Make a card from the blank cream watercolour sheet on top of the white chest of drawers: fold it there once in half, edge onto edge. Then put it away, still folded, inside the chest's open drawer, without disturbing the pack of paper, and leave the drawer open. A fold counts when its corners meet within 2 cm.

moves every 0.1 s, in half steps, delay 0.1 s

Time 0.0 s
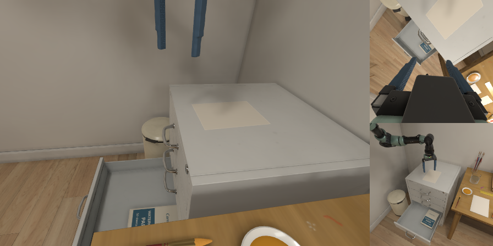C535 R498523346500600500581500442080e461462411

hold
R502500500
R510498500500498498500
R524496498499496496500
R541492498498492492500
R557488498498490490500e505502486
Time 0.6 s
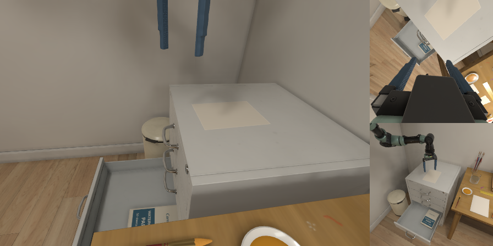C535 R501522346502600500582498443080e461462411

R570484501495486489500e506506482
R579482503495484487500e510504481
R588480505494482485500e511502479
R593480510494478485500e512502474
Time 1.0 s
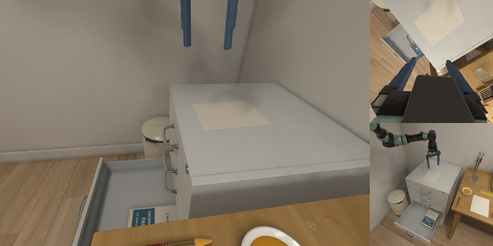C535 R516519346510599497587490452080e463463407

R595480518495476487500e512502472
R593482525493476487500e509504471
R588486530493474489500e507504471
R579494538494472491500e507504469
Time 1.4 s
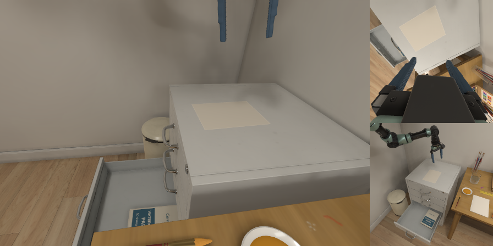C535 R536514350520598495593479468080e467463401

R570504543492472494500e505506468
R556516544493472498500e505506468
R542528545494474501500e504506466
R527538543495476505500e502506467
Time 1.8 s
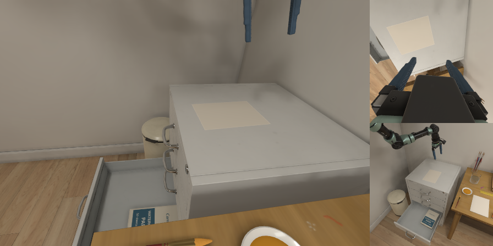C535 R552515359524597495596475490080e469463394

R513548538498476507500e500506467
R502554533500478508500e500506467
R490558525500482510500e500504467
R479562515501484512500e499504469
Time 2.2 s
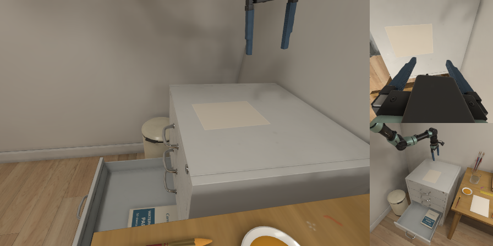C535 R556525368520598496598481508080e469464386

R473562509501486512500e499504469
R467558502501490514500e499502471
R466552496503492514500e500502473
R468544494503494512500e499502478
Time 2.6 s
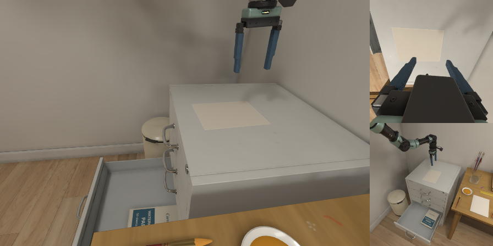C535 R550539370510600498598491518080e469465380

R469538493502496510500e498502482
R473532492502498508500e497500486
R478522493501500506500e498500490
R487512497501500504500e499500494
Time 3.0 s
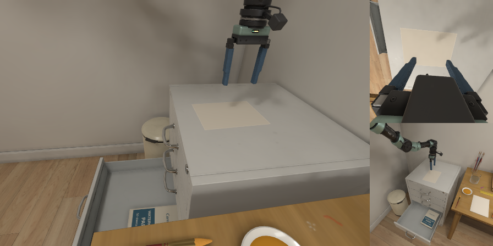C535 R543547368502600500598498521080e469465376

R496506499
R500502500
hold
hold
hold
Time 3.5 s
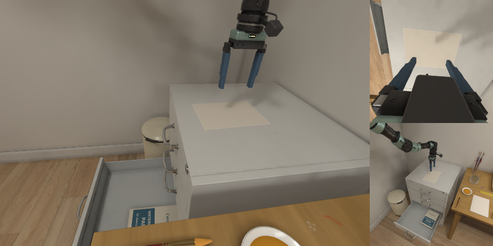C535 R541549367500600500598500521080e469465375

R500506500e500508500
R500522500e500524500
R500538500e500536500
R500548500e502538500
R502550500e504536499
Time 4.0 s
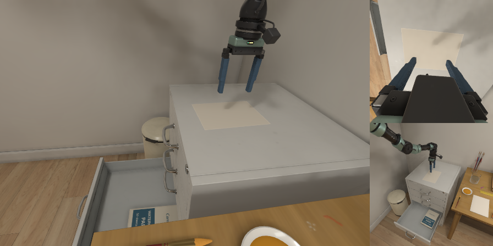C535 R541554367500600500598500521080e469469375

R502544500e502538500
R500532500e496544499
R498516500e494536499
hold
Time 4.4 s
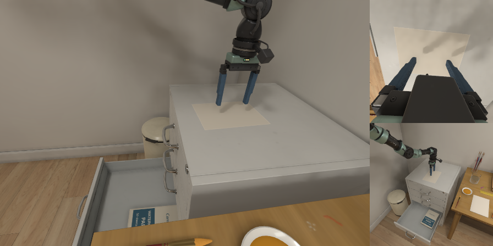C535 R541564367500600500598500521080e469478375

hold
hold
hold
R502512500
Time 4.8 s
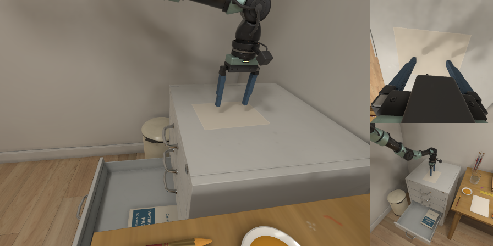C535 R541564367500600500598500521080e469480375

R502524500
R502528501
R500528502
R500522500
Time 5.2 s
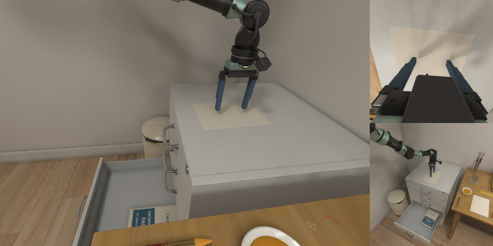C535 R541568368500600500598500521080e471478374

R500516500
R502510500
R500508500
hold
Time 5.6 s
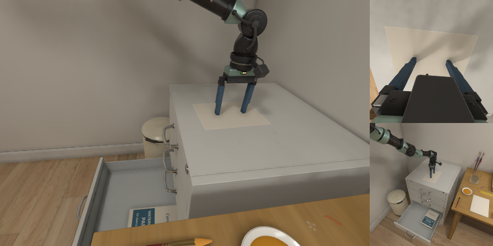C535 R542572368500600500598500521080e475474374

R496510499
hold
hold
R477510514
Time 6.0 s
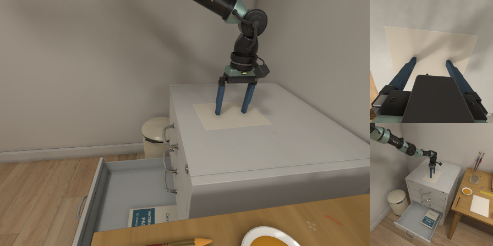C535 R542572368501600500598499521080e475473374

R460510528499502502500
R446510538
R431508546500502502500
R423508554500502502500
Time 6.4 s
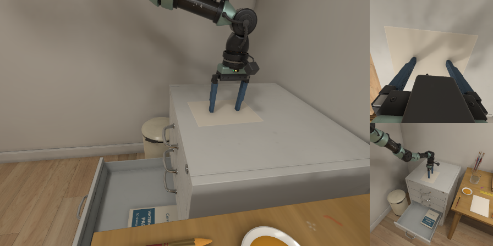C535 R536572372501600499598499520080e464484377

R421508556500504502500
R421508556
R421506554500502502500
R421506554500502502500
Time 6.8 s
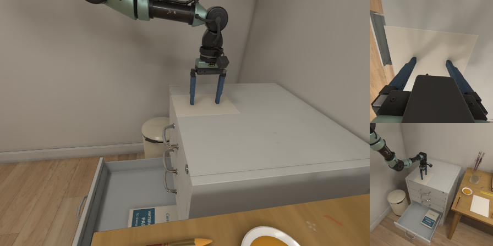C535 R520572384501600499598499518080e446494380

R421506554500502502500
R425506554500502502500
R430504550500502502500
R444504539500502502500
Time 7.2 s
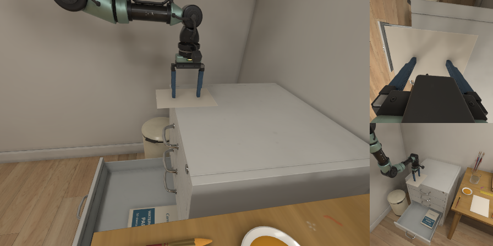C535 R504572395501600499599499517080e430498381

R470504520
R489504505
R494504501
hold
R496506501501500498500
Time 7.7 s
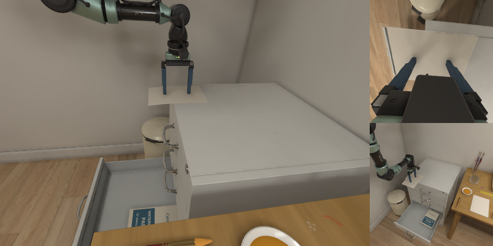C535 R498572400501600500599499516080e424499380

R498512500502500485500
R500514500504500474490
R502516501505500470490
R504514501504500472490
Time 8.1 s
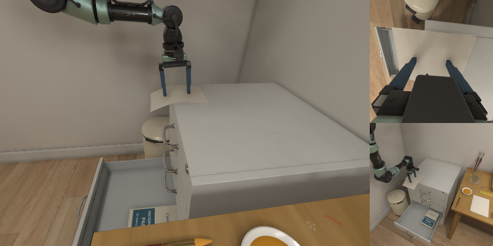C535 R498573400513599502598487515073e418499379

R505512503503500477500
R507510502503500481496
R507510502502500485500
R506510501502500485497
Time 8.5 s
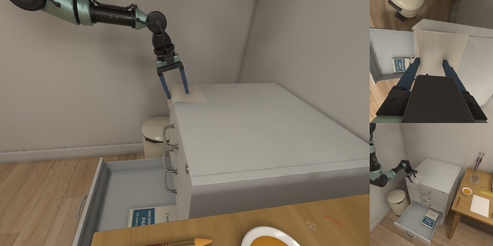C535 R499574400532595505594468514061e408499377

R504514501503500477500
R502516501505500468500
R502516501506500466500
R502514500506500466500
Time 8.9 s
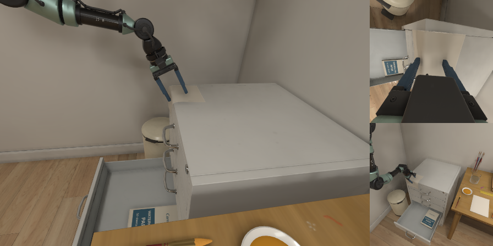C535 R499575400547588507587452513060e400497375

R502514500504500464500
R502514500504500464500
R502514500506500466500
R502514501506500468500
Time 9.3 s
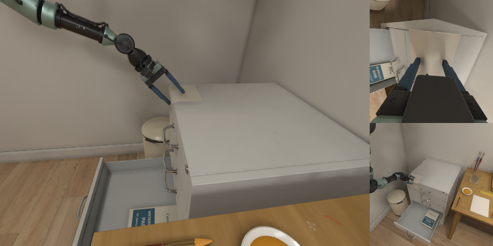C535 R498577400568572510571431511059e391494374

R502514501505500468503
R503510503503500479490
R500500502500500502500
R500492500497500519490
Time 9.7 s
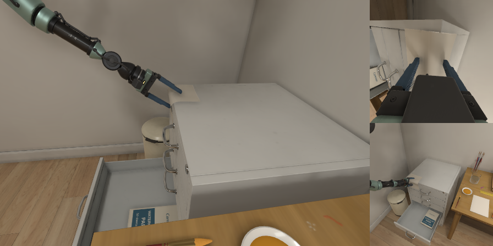C535 R496578400582555513555417508062e388493383

R504494499496500526490
R502492500496500524490
R496490499498500517490
R494490499498500511490
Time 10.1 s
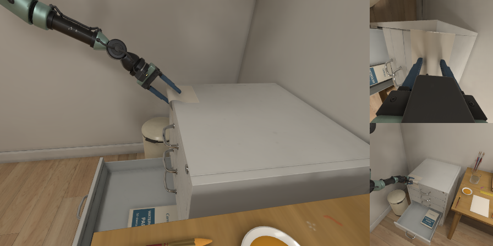C535 R496576400572568511567427511045e388493374

R489484498499500504490
R483480498500500498490
R477478497501500498490
R477476497502500500490
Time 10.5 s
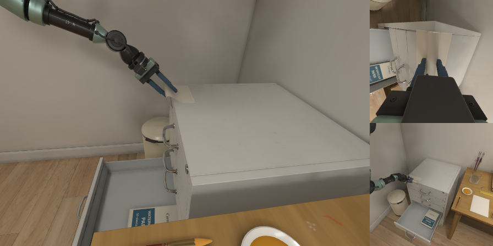C535 R493572399570571511570430511027e386492371

R478476495500500500490
R481482497500500500491
R490490500500500500493
R498498500500500500495
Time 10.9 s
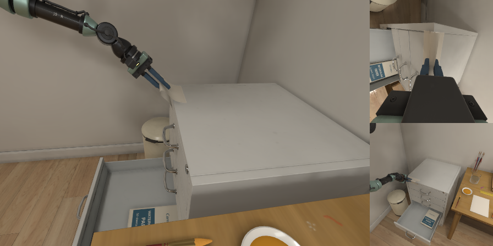C535 R488567398570571511570430511010e380488369

hold
hold
hold
R494474499500500492500e476486512
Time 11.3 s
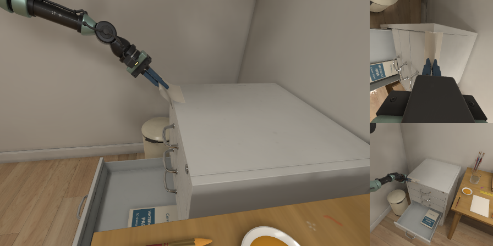C535 R488567399570571511570430511003e380488369

R491446496502500483500
R509436494503502479500
R537440493504500474500
R562462493503500479500
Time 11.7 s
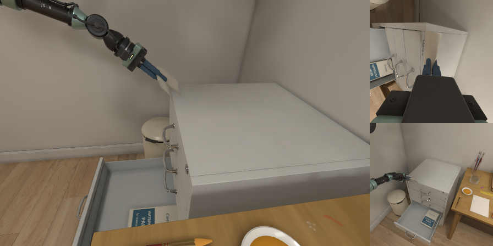C535 R488558398577563512562423510003e374484371

R576488492501500487500
R580508491
R572524493499500504500
R550546496498500517500
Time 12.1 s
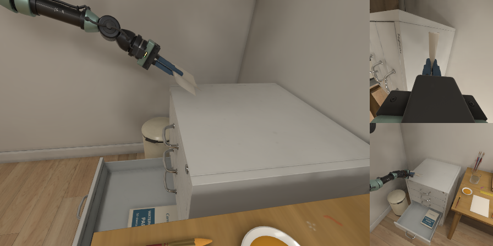C535 R503554396583554513554416509003e383490369

R529562499496500526500
R512560499495500530500
R504546499495500532512
R500522500497500523500
